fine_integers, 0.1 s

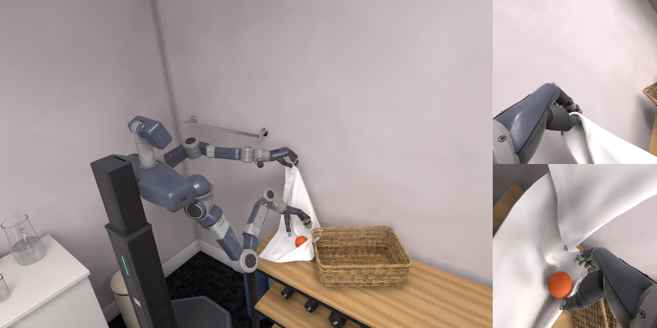R 466 -424 93, -16 -43 -89, 93 -37 1, 85, tips 15 -2 125, 21 97 126, 4 98 125, -13 98 122, -28 98 105. L 589 -339 361, 47 -48 -74, -52 53 -67, 0, tips 14 -38 125, 21 -50 126, 5 -51 126, -12 -47 122, -28 -49 110. Camera -544 -1021 999, 68 60 -42, 63 -78 -8
46564,-42435,9298,23303,15800,-5598,8461,1503,-208,12477,2101,9750,12591,413,9756,12528,-1257,9833,12167,-2764,9836,10544,58903,-33933,36077,-10270,24969,-9657,0,1449,-3833,12543,2134,-5031,12564,459,-5131,12621,-1219,-4701,12186,-2773,-4884,10967

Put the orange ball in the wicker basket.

46279,-43038,7119,23467,15593,-5744,8591,1497,-381,12448,2103,9737,12560,409,9803,12530,-1260,9809,12171,-2771,9889,10516,58888,-33930,36091,-10267,24969,-9658,0,1869,-7233,10886,1886,-3073,11689,510,-4233,12054,-1219,-4695,12186,-2750,-4970,10964
